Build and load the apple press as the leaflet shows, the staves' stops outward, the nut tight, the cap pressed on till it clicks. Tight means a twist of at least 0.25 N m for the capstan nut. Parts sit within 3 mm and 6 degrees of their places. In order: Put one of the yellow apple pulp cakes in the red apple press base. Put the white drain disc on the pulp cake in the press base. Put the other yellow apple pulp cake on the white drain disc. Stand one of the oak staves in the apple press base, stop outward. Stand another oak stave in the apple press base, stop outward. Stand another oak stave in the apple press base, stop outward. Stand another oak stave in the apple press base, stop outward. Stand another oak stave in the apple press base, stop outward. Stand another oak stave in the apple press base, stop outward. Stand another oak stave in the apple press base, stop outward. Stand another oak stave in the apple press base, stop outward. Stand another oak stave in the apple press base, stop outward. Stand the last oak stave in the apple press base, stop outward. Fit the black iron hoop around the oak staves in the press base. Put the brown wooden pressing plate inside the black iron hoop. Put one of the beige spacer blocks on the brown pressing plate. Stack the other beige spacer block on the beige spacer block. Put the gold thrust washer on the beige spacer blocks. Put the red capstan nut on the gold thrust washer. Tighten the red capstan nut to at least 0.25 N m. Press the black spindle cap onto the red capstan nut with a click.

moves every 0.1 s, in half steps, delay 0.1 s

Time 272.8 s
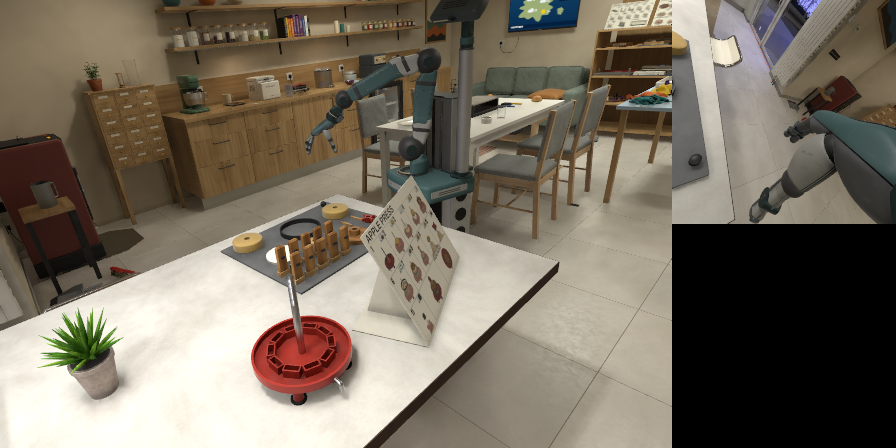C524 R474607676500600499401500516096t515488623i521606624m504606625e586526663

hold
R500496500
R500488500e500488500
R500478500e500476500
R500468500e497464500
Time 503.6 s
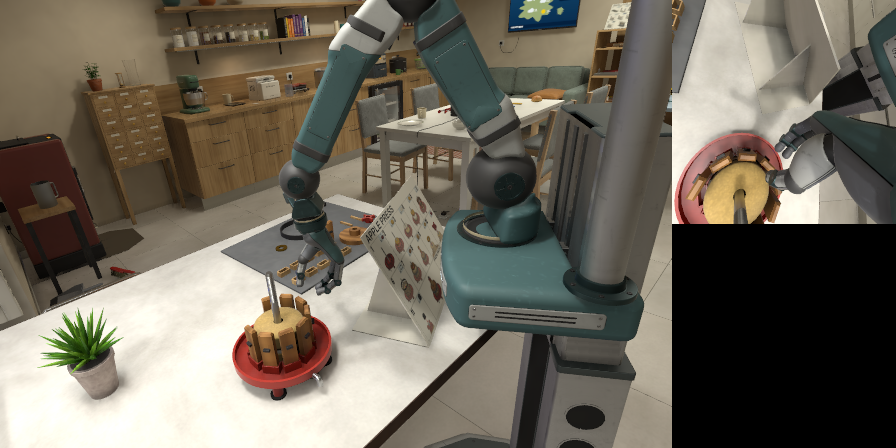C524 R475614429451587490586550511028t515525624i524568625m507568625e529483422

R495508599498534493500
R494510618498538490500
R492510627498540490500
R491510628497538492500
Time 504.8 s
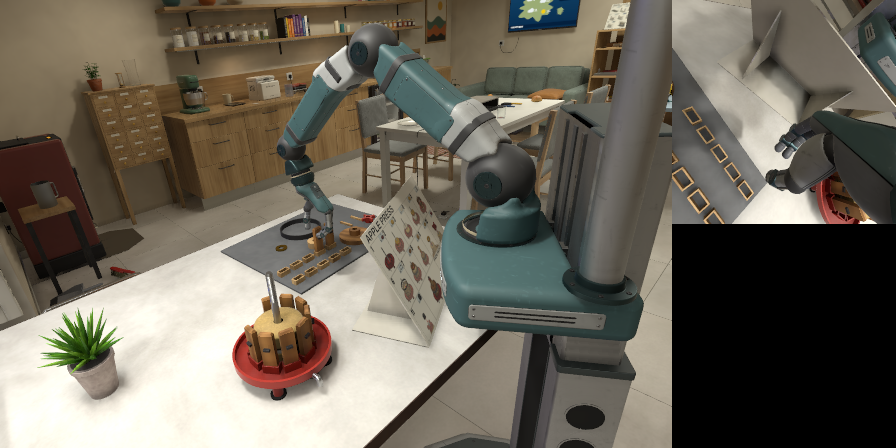C524 R473618507470595512579532447028t515525624i524568625m507568625e516508464

R490512622495520493500
R488514610497516495500
R491524588498512496500
R494536567500510497500
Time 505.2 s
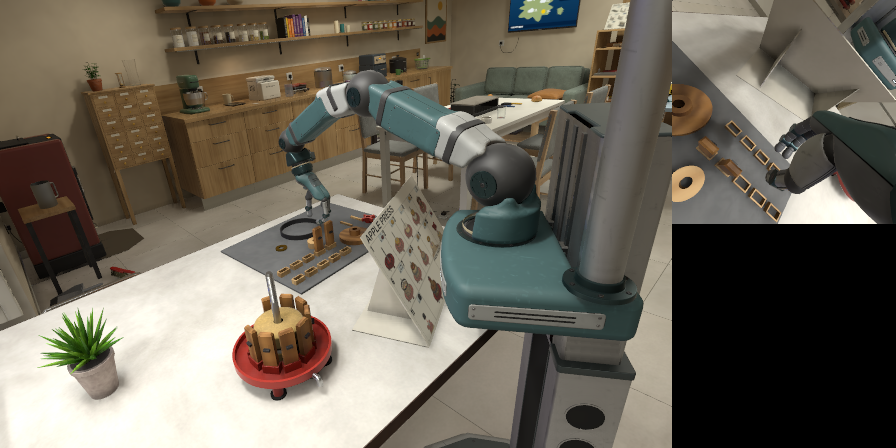C524 R471621536478597512571525434028t515525624i524568625m507568625e514538482

R495544539
R495544517501502501500
R495528503
hold
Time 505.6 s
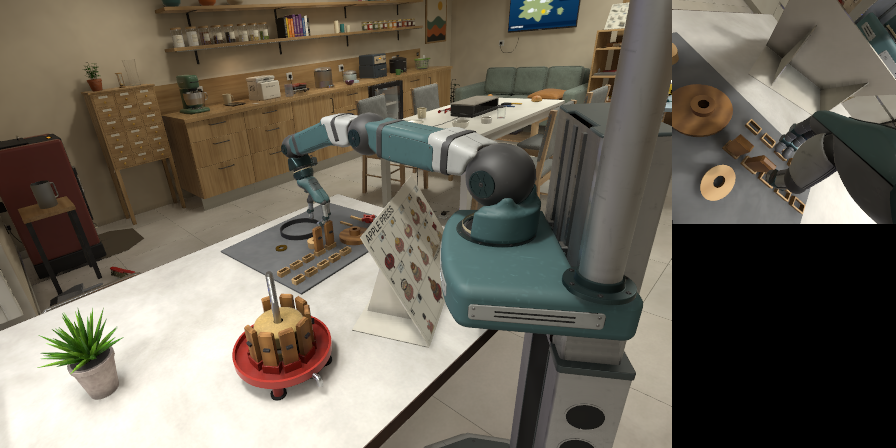C524 R471628543479597512569524431028t515525624i524568625m507568625e514552485

hold
R500500500500500500500
hold
R500500500
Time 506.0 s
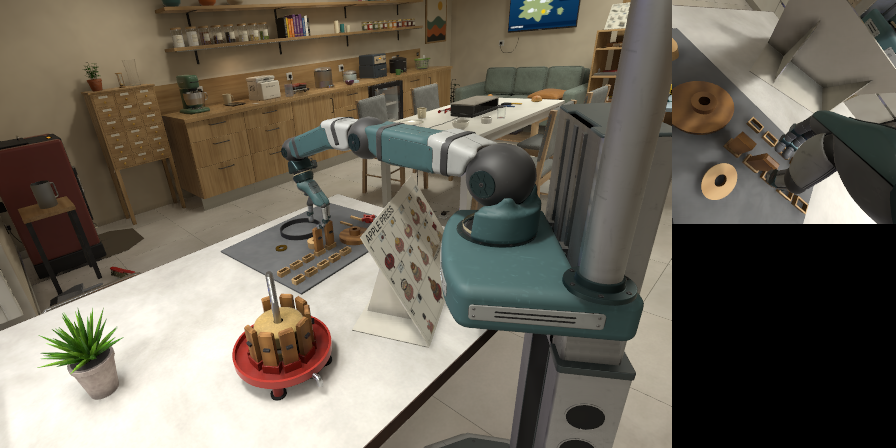C524 R471630543479597513569524431028t515525624i524568625m507568625e513554485

R500502500
R500514500
R501530499t500505500i500495500m500495500
R500536497
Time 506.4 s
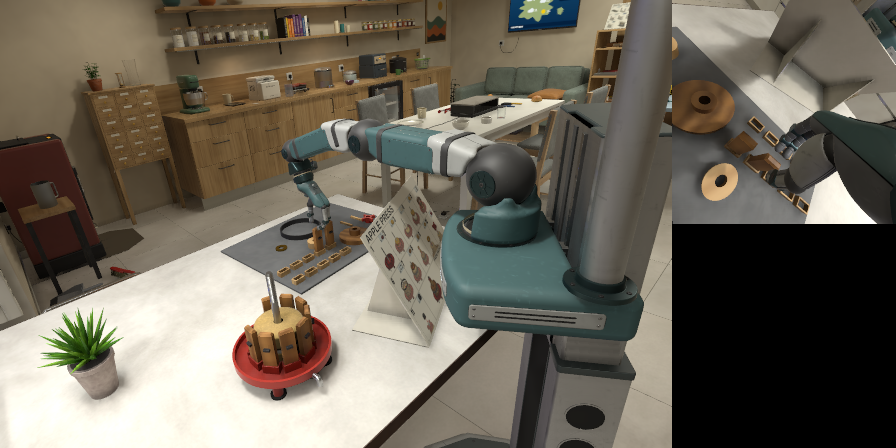C524 R471632543479597512569524431027t515526624i524568625m507568625e513554485

R499530499t500505500i500495500m500495500
R500518500t500505500i500494500m500495500
Rt500505500i500495500m500495500
Rt500505500i500494500m500495500
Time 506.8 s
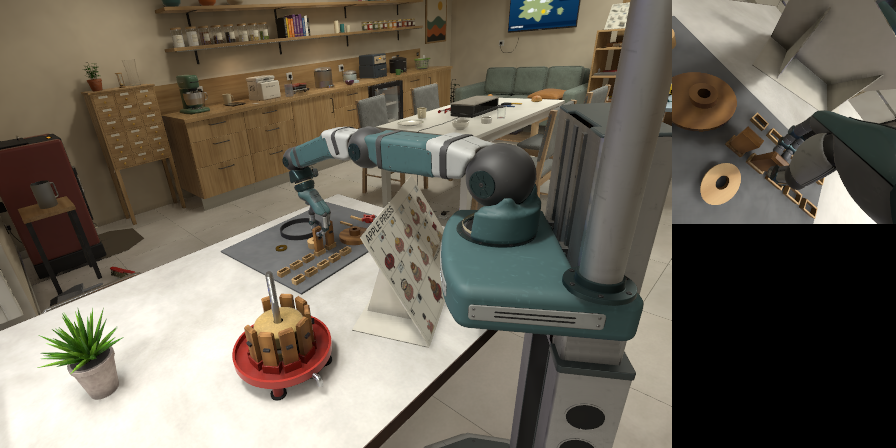C524 R471637543479597513569524431014t515532625i524561626m507562625e513559485

Rt500505500i500494500m500495500
Rt500502499i500498499m500499499
Rt501507497i499497498m500498498
Rt501513496i499496498m499496498
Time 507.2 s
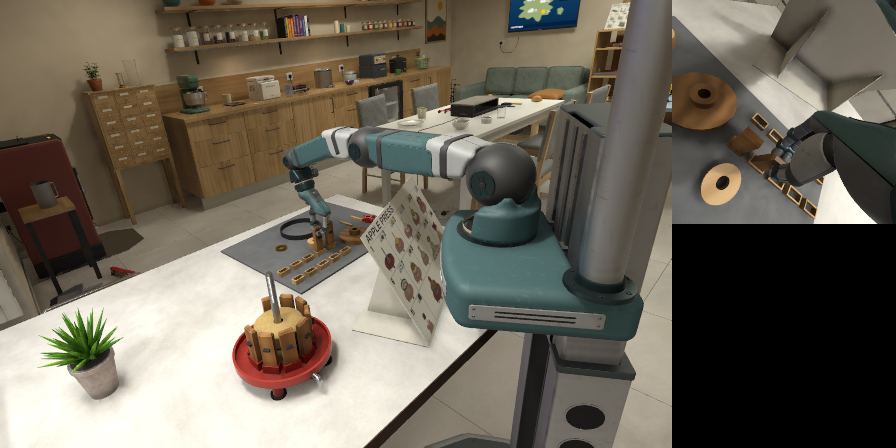C524 R471637543479597513569524431010t515533625i524558626m507559626e513559485

Rt501515496i499494498m499494498
Rt501513496i499493498
Rm500494497
Ri498492497
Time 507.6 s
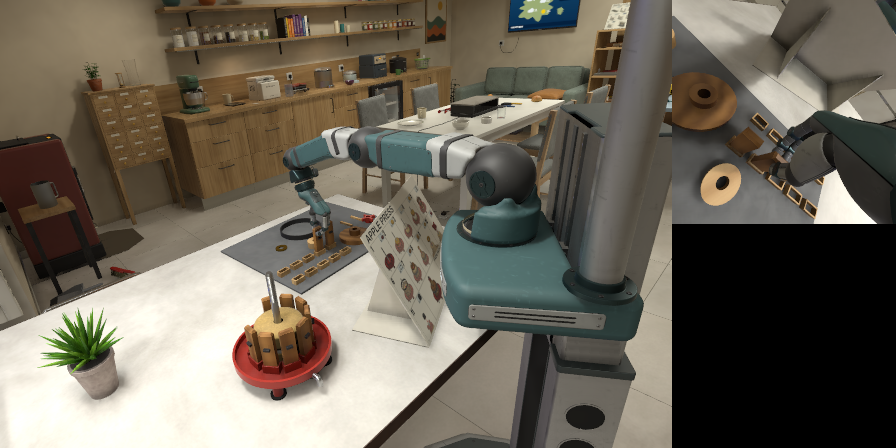C524 R471637543479597512569524431008t515535624i524558626m506559625e513559485

hold
hold
R498494496t501511496i499494498m499495498
R498488493t501510497m499496498
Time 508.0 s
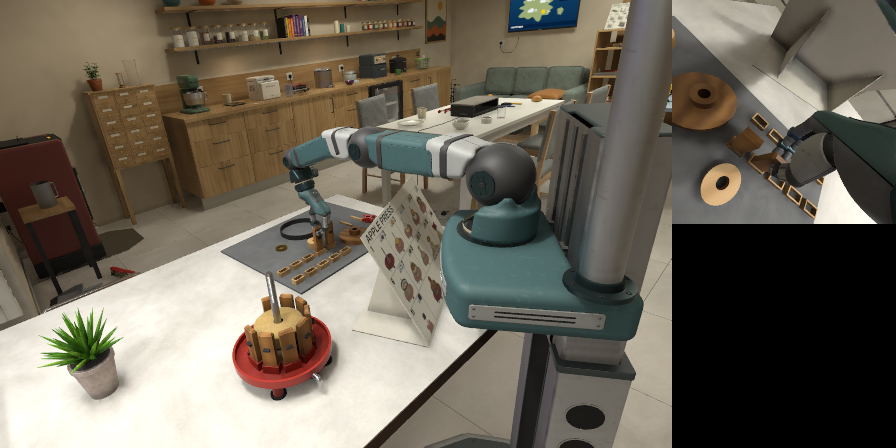C524 R471637543479597512569524431008t515535624i523558625m507558625e513559485

R496486489500498500500t501509497i499495498
R495490488m500496499
R495492490
R497490492t501508498m500497499
